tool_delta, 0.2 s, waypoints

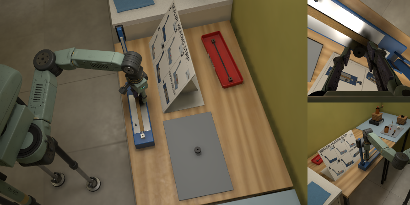R -204 1259 762, 0 100 0, -63 0 77, 38. Base. Camera 1351, -10 86 50, 99 12 0

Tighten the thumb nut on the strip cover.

R499500500500500449500
